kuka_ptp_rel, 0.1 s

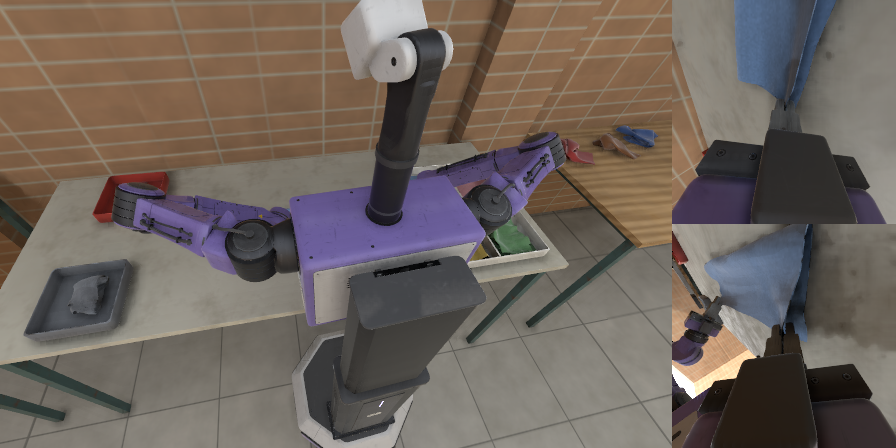R joints 108 64 31 115 -14 -32 -6, 390 -165 828, 2 76 -65, -2 -65 -76, 6. L joints 96 58 44 138 -138 -76 34, 403 190 826, 57 -2 -82, -82 3 -57, 2. Torso joints 755. Base. Camera -306 190 1667, 63 -17 -76, -23 -97 3

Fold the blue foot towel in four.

R: PTP_REL {A1 -0.38, A2 0.70, A3 0.19, A4 0.36, A5 -0.08, A6 0.17, A7 -0.76}
R: GRIP(9.4)
L: PTP_REL {A1 -0.17, A2 0.08, A3 0.00, A4 -0.05, A5 -0.72, A6 0.26, A7 0.25}
L: GRIP(15.9)
